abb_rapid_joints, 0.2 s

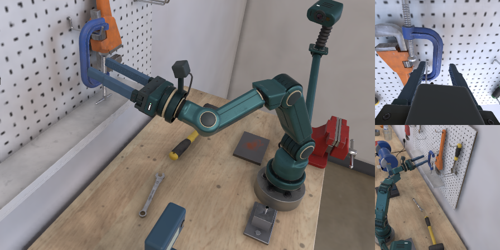R joints -47 26 86 -121 58 -48, 431 244 429, 98 -2 21, 0 99 11, 49. Camera 107 696 734, 23 -75 -63, -93 -36 9
MoveAbsJ [-47.0,25.9,86.1,-121.0,58.2,-48.2], vmax, fine, tool0;
g_MoveTo 48.9;

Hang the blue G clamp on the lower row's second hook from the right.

MoveAbsJ [-54.8,18.4,99.5,-118.5,67.3,-46.4], vmax, fine, tool0;
g_MoveTo 73.7;
